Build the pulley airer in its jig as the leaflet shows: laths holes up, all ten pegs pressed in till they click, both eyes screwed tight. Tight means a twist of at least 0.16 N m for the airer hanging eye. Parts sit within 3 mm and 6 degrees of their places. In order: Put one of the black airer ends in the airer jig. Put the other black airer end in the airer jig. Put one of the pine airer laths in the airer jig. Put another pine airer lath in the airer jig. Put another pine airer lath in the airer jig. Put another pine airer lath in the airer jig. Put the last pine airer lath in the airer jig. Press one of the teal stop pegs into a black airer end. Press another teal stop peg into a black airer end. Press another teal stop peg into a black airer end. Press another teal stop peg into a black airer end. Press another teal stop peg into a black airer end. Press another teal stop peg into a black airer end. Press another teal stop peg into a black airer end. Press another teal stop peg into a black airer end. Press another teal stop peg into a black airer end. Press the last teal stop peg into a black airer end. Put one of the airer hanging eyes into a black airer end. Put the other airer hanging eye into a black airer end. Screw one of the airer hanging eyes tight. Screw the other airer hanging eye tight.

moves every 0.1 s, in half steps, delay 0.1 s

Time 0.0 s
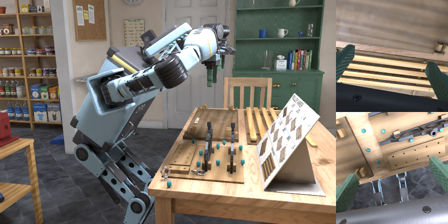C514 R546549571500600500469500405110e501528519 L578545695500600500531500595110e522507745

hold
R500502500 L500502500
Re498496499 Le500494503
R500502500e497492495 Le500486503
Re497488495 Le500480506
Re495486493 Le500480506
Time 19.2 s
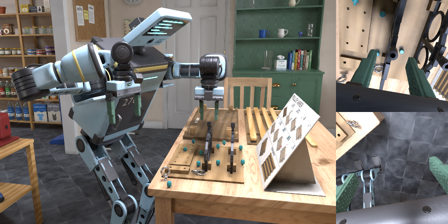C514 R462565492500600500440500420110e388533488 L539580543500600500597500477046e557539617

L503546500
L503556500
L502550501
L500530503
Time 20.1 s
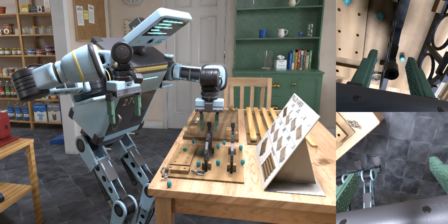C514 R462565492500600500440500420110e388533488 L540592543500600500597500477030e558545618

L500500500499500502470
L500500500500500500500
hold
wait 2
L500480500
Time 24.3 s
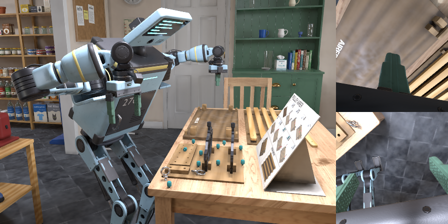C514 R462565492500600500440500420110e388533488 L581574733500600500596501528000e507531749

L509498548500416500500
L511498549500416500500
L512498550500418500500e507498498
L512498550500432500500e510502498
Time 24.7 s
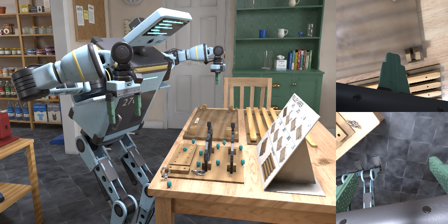C514 R462565492500600500440500420110e388533488 L583574745500600500553500585000e507529749

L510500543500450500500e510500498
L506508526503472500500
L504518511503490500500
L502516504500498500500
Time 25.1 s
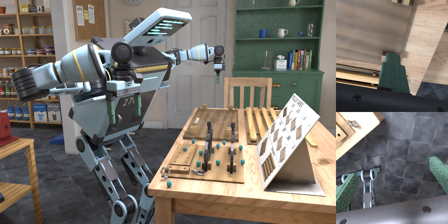C514 R462565492500600500440500420110e388533488 L585575753500600500524500597000e509529748

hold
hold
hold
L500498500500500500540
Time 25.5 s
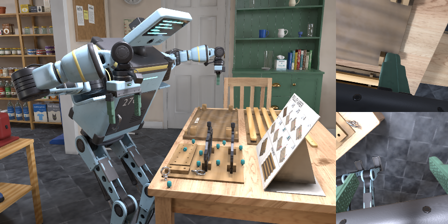C514 R462565492500600500440500420110e388533488 L585576753500600500523500597000e509530748

hold
hold
hold
hold
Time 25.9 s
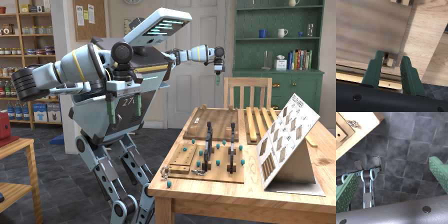C514 R462565492500600500440500420110e388533488 L585576753500600500523500597040e509530748

hold
L500492497500500500506
L498474496
L497466482500502500500
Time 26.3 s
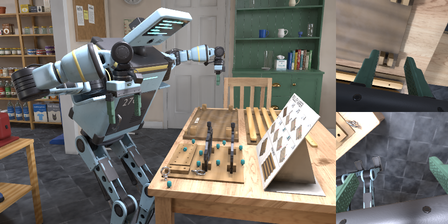C514 R462565492500600500440500420110e388533488 L585575753500600500523500597046e509529748

L494470458500506500500
L492482427500510500500
L491494397500514500500
L487500378500518500500e508508499
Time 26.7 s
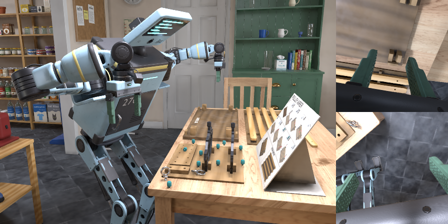C514 R462565492500600500440500420110e388533488 L584569741500600500529500596046e508528748

L485504373500520500500e517514499
L484504372499522502500
L482504374499524502500
L479506374499528502500
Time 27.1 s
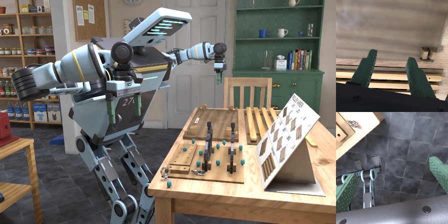C514 R462565492500600500440500420110e388533488 L580570713500600501543499590046e514530747

L480504377497528500500
L479504374497530500500e572524475
L478504375500530500500
L479502374500532500500
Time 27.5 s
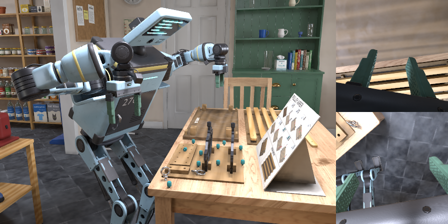C514 R462565492500600500440500420110e388533488 L576571686501600500562500578046e529534742

L478502373499532502500
L477504374499532502500
L477504377499534502500
L477504377499534502500
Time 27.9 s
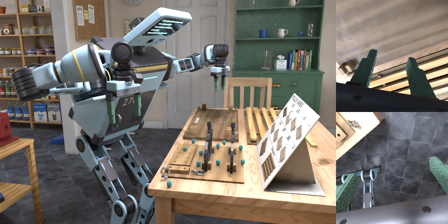C514 R462565492500600500440500420110e388533488 L571571661500600500577499563046e546539730

L472504373498534499500e587528387
L471504375498532499500e572506383
L468502375499532502500e559480382
L468502375499532502500e547464385
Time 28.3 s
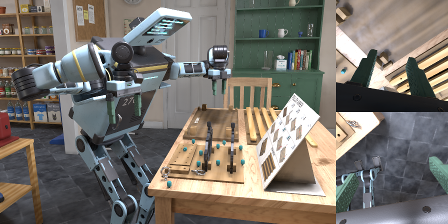C514 R462565492500600500440500420110e388533488 L564572630500600500592500539046e568543699

L468502375500532500500e537464381
L467504376500532500500e525464376
L467504376497530500500e514472380
L467504379497528500500e504482379
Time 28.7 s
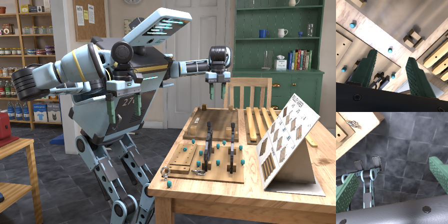C514 R462565492500600500440500420110e388533488 L557573603500600501599500515046e574535672

L467504376497528500500
L468502378497526500500
L464506376500526500500
L463506378500524500500
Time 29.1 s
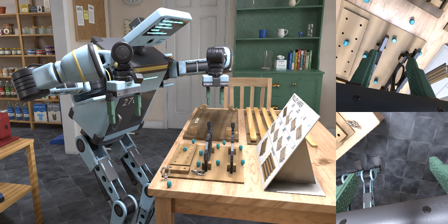C514 R462565492500600500440500420110e388533488 L549573576500600500600500495046e571534644

L463506378497520500500e455492387
L466508386497516500500
L470514400497514500500
L479524432497510500500
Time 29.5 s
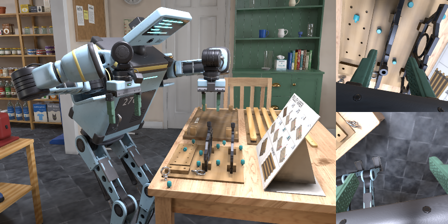C514 R462565492500600500440500420110e388533488 L541575550500600501598500480046e560533621

L492530464
L499528486
hold
L503504500500500500500
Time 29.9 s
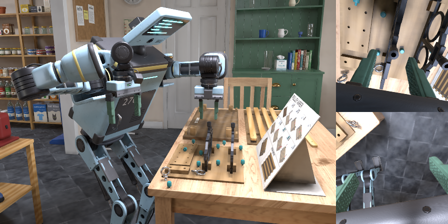C514 R462565492500600500440500420110e388533488 L539580543500600500597500477046e557536617

L503500500
hold
L502512501
L503534500
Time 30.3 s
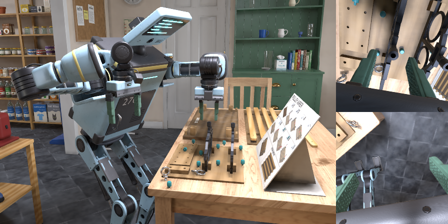C514 R462565492500600500440500420110e388533488 L539581543500600500597500477046e557537617

L504550498
L504554498
L503542500
L500520500
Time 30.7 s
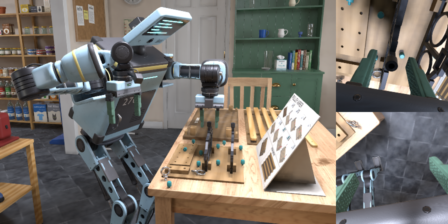C514 R462565492500600500440500420110e388533488 L540591543500600500597500477046e558543618

hold
hold
L500500500500502500460
L500500500500502500460
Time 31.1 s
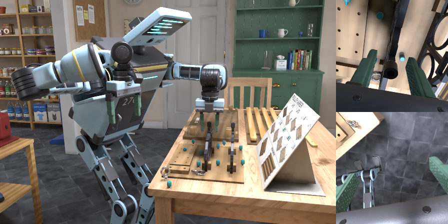C514 R462565492500600500440500420110e388533488 L540592543500600500597500476044e558543618

L500500500500500500460
L500500500500500500471
Le502492501
hold
